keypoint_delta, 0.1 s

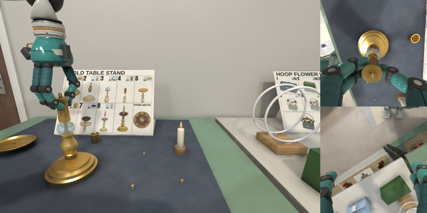R 422 -19 19, 0 100 0, -85 0 52, 126, tips 0 -75 146, 12 74 147, -12 74 147. L -244 89 366, 0 100 0, 25 0 97, 15, tips 0 16 144, 12 -15 146, -12 -17 146. Base. Camera 294, 0 26 96, 100 0 0

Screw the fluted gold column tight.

R500500500 L501500500506500483498500518t500492497i500505498m500507498 B500500500
